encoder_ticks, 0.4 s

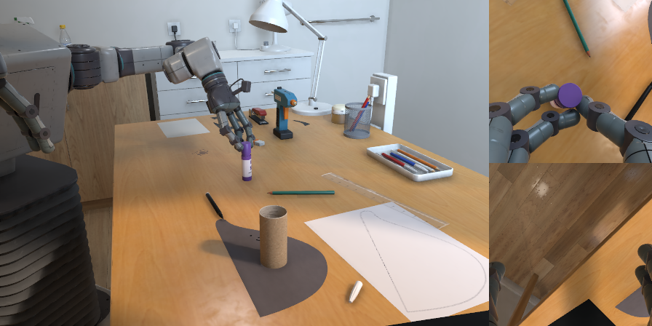R joints 133 55 -85 92 -78 110 129, 597 -276 233, 0 0 -100, 0 100 0, 126, tips 0 -75 146, 12 74 147, -12 74 147. L joints 109 77 -85 136 68 -66 156, 640 268 89, 52 -19 -83, -1 -98 21, 4, tips 0 13 145, 12 -18 146, -12 2 140. Torso joints 69. Camera 1086 -519 390, -46 81 -36, 88 48 -3
3561,2679,1078,3090,1165,3303,3513,126,0,-75,146,12,74,147,-12,74,147,3289,2928,1083,3600,2817,1297,3828,4,0,13,145,12,-18,146,-12,2,140,69

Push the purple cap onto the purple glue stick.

3561,2679,1078,3090,1165,3303,3513,126,0,-75,146,12,74,147,-12,74,147,3285,2929,1083,3598,2823,1300,3825,0,0,-5,137,12,10,132,-12,2,139,69
